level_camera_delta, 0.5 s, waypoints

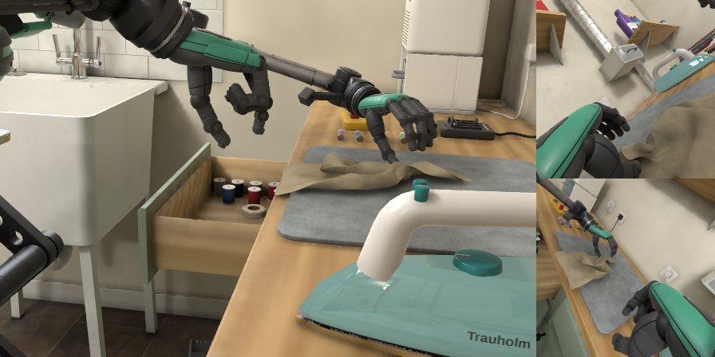R -27 161 686, 23 97 10, 87 -25 43, 18, tips 15 24 124, 15 69 125, 6 43 74, -10 40 66, -21 39 60. L 232 251 944, 31 74 -60, -33 67 66, 47, tips 15 -16 124, 21 -77 125, 4 -77 126, -13 -78 122, -27 -81 109. Camera 471, 1 31 95, 100 -3 0

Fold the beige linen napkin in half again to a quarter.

R500500500500500500499t500500500i500500500m500500499r500500500l500500500 L505507499500500500501t500501500i500500500m500500500r501500500l499500500
